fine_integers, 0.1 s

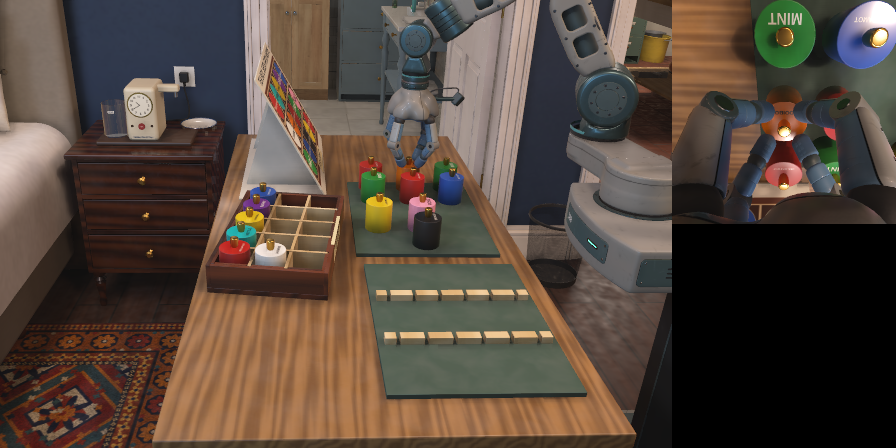R 444 -292 84, 0 0 -100, 71 70 0, 33, tips 0 -26 157, 26 0 157, 0 26 157, -26 0 157. Base. Camera 684 1111 585, -5 -90 -43, -100 4 2
44443,-29189,8370,12080,28977,14,3349,0,-2639,15709,2640,0,15741,0,2610,15697,-2619,0,15715,0,0,0

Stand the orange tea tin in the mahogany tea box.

44457,-29193,8365,12078,28975,14,2552,0,-2242,15708,2143,0,15742,0,2212,15697,-2222,0,15715,-2,2,1
